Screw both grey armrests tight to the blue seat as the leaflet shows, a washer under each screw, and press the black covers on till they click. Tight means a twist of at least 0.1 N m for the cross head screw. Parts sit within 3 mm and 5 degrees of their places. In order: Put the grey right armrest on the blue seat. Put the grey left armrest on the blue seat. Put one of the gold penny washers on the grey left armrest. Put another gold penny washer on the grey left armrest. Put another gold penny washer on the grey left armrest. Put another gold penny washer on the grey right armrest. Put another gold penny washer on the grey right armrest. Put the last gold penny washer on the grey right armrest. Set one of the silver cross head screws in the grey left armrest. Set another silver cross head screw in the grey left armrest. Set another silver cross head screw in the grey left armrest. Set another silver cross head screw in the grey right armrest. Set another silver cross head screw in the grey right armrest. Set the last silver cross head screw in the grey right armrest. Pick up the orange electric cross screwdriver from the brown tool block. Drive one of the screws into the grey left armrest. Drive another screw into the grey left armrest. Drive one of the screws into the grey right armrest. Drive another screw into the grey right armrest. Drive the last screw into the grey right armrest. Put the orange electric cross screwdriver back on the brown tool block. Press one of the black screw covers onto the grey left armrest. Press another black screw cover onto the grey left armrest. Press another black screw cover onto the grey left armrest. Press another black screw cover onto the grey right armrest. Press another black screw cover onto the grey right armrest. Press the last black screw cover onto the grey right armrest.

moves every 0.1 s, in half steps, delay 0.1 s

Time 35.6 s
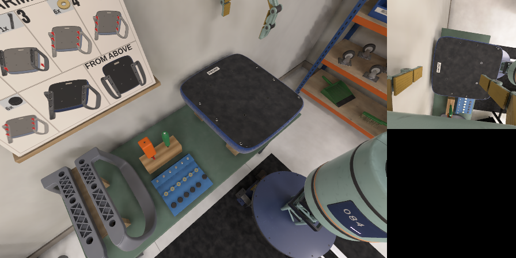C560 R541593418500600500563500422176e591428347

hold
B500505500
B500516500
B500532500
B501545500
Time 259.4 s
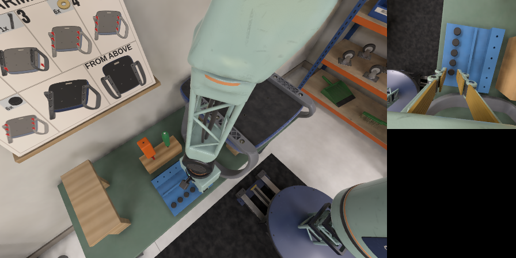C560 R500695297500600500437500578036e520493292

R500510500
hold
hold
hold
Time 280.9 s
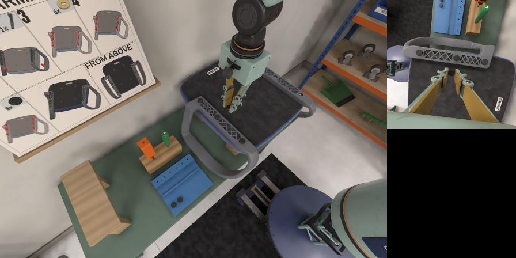C560 R533636362499600498437501578022e575447324

R559500599
R559502599
R559504599
R560504601
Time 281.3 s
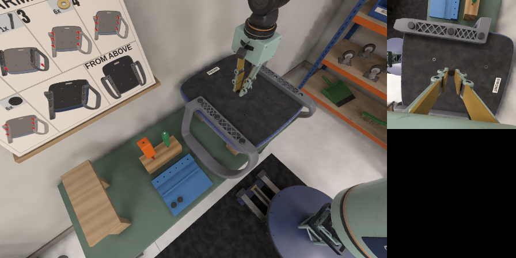C560 R545636382499600498437501578022e584449336

R560504601
R559504599
R559502599
R559502599
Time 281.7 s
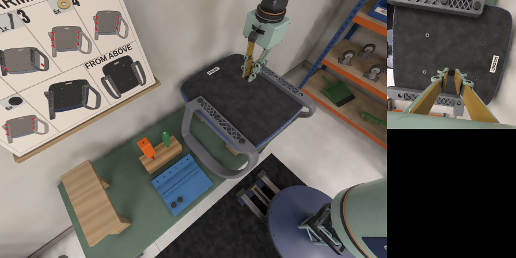C560 R557636403499600498437501578022e594453348

R557504600
R556506596
R551508588
R543512573
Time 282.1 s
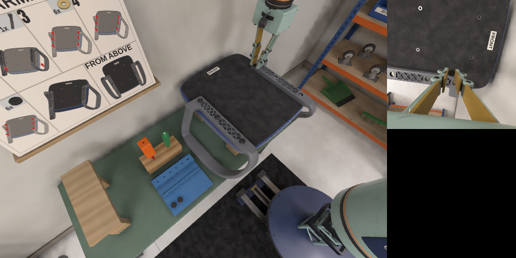C560 R570636423499600498437501578022e603458359

R529524547
R516532524
R504526509
hold
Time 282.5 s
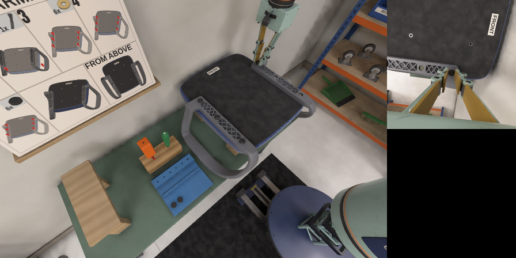C560 R575641432499600499438501578022e606464366

hold
hold
R501504502
R501506502
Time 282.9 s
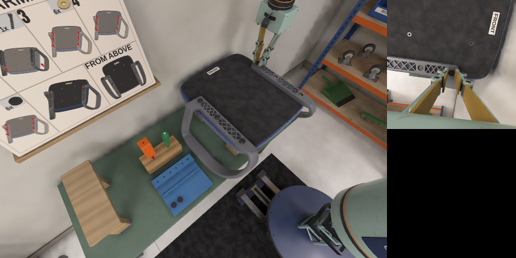C560 R575642432500600500437500578022e606464366

R501508502
R500510500
R500510500
R500510500
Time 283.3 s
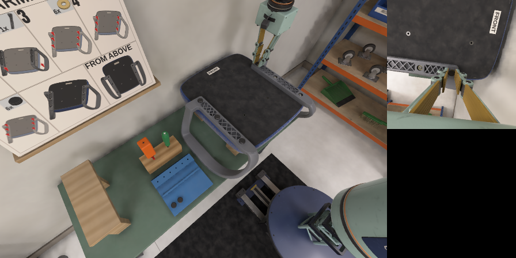C560 R575643432500600500438500578022e606465367

R500510500
R500512500
R500514500
hold
hold
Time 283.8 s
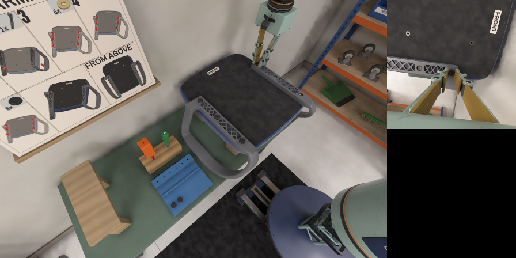C560 R575644432500600500437500578022e605466368

R500510500
R498504501500500500514
hold
hold
hold
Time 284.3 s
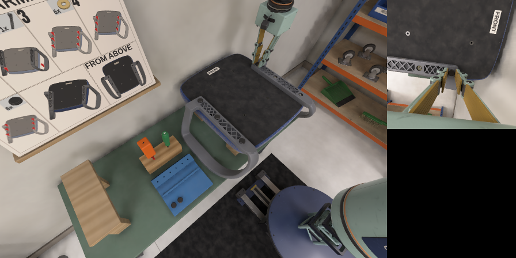C560 R575644432500600500437500578030e605466368

R499500498
R498484494
R493470488
R482470469
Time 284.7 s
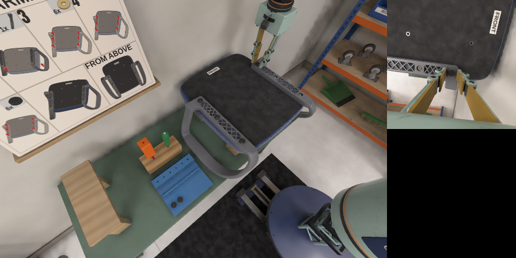C560 R574643432500600500437500578037e605465367

R467486448
R453496428
R444496416
R440494410
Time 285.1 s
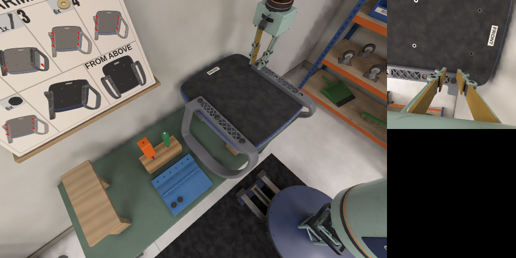C560 R568639422500600500438500578037e602459360

R440494405
R443498406
R443498406
R443496406
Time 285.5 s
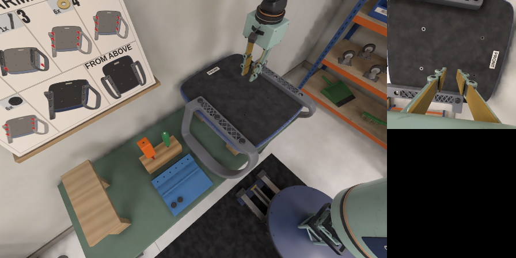C560 R556638402500600501438499578037e592454349

R440498405
R440498405
R441496407
R441496407
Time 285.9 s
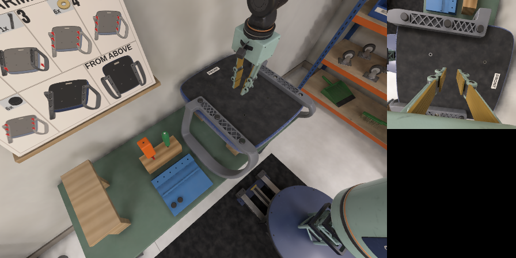C560 R543637382500600501438499578037e583451337

R439498408
R439500408
R440498410
R442498409
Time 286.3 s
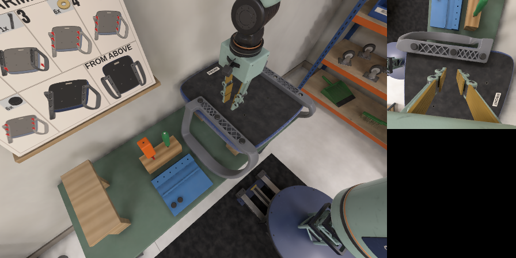C560 R531637362500600501438499578037e574449324

R444500408
R443506406
R441512407
R442526411
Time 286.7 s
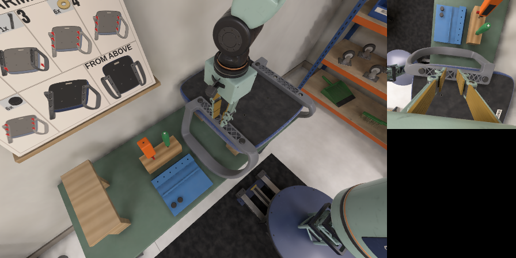C560 R519637343501600501438499578037e565448312

R446538414
R448552419
R451560422
R453568426
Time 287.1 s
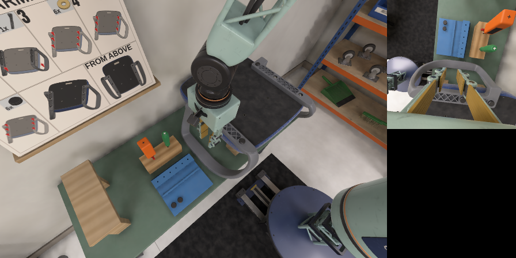C560 R507644324501600501438500578037e553454301

R451570427
R453570426
R453570426
R451570429
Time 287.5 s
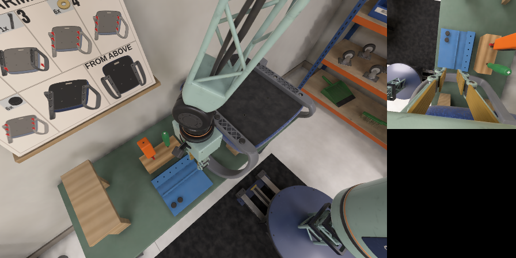C560 R497658308501600501438500578037e539465293

R451570429
R453572428
R454572430
R459574437
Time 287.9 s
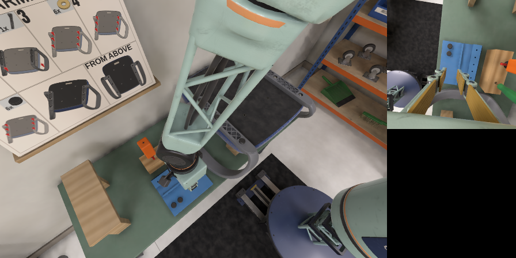C560 R487673293501600501438500578037e527478283

R463574448
R476566466
R490552485
R497530497
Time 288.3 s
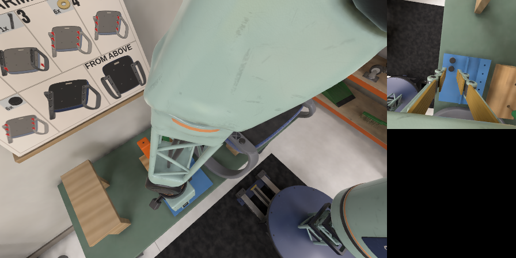C560 R480688282502600501437500578037e517492275

hold
hold
hold
R501512502
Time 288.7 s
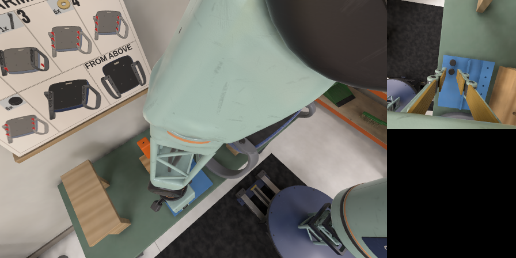C560 R480692281500600500437500578037e516495275

R503522503
R503526503
R501518502
R498510501
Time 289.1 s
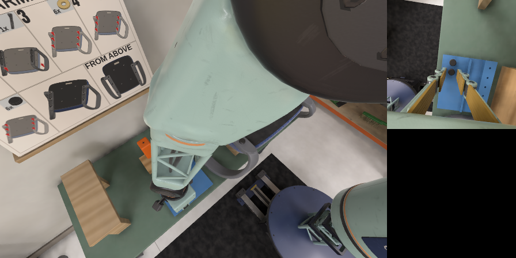C560 R480696282500600500438500578037e514498276

hold
hold
hold
R502500499500500500477
hold
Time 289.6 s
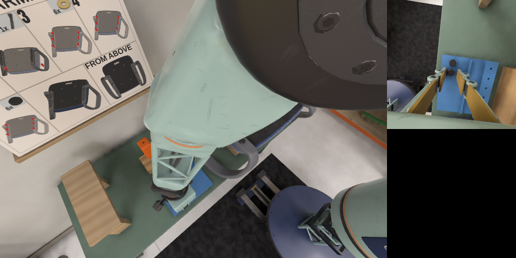C560 R480697282500600500438500578037e514499276

hold
hold
hold
hold
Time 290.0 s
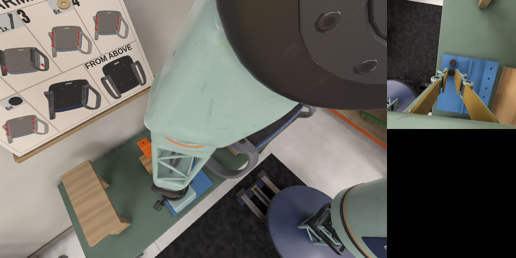C560 R480697282500600500438500578022e514499276

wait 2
R498494501
R498484501
R503464501
R507448508
R523434526
